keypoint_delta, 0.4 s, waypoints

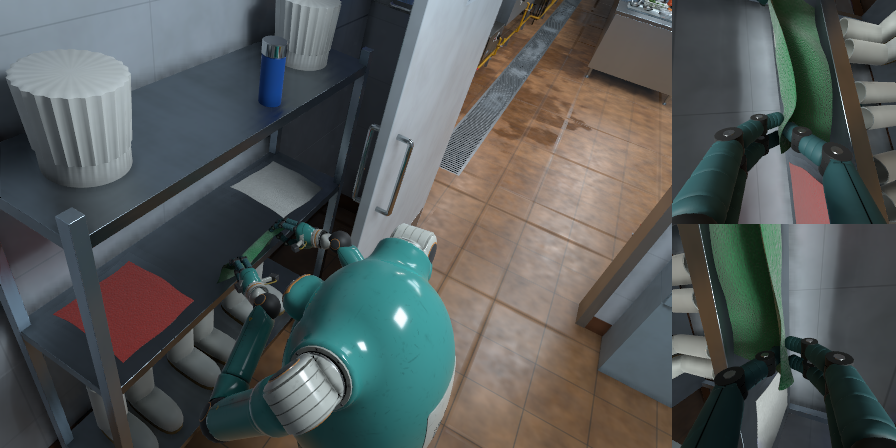R -9 1069 1186, -85 32 42, -29 -95 13, 0, tips 0 -7 146, 12 8 148, -12 10 147. L -110 1069 1008, -45 30 84, 14 96 -26, 0, tips 0 6 147, 12 -8 148, -12 -6 147. Camera 1950, 11 64 76, 98 -18 0

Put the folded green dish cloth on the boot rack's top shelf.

R498485497503504504501495506t500527484i500479489m500480490 L494485497509500504510500504t500485493i500512495m500510496
